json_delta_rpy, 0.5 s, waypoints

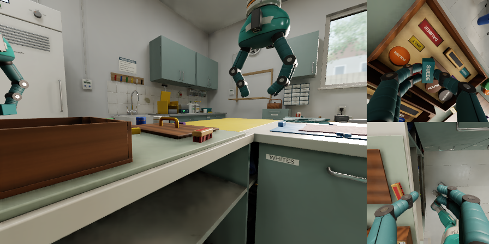R 455 -211 987, 1 0 -100, -77 -64 0, 37, tips 0 -28 146, 12 26 146, -12 26 146. L 531 331 956, 15 -2 -99, 97 -19 15, 20, tips 0 19 145, 12 -18 146, -12 -18 146. Base. Camera 182 -13 943, 99 -14 -9, -14 -99 0

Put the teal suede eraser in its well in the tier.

{"right": {"position": {"x": -0.2, "y": -0.3, "z": -0.3}, "rotation": {"roll": 0.1, "pitch": 0.1, "yaw": 0.1}, "grip": 0.28, "thumb": {"thumb_x": 0.0, "thumb_y": 0.2, "thumb_z": 0.0}, "index": {"index_x": 0.0, "index_y": -0.7, "index_z": -0.1}, "middle": {"middle_x": 0.0, "middle_y": 0.1, "middle_z": -0.1}}, "left": {"position": {"x": 102.4, "y": -57.0, "z": 1.7}, "rotation": {"roll": -0.6, "pitch": -1.5, "yaw": 34.7}, "grip": 0.04, "thumb": {"thumb_x": 0.0, "thumb_y": -8.3, "thumb_z": -2.6}, "index": {"index_x": 0.0, "index_y": 6.2, "index_z": -1.9}, "middle": {"middle_x": 0.0, "middle_y": 7.4, "middle_z": -2.2}}, "base": {"forward": 0.0, "left": 0.1, "turn_left": 0.0}}
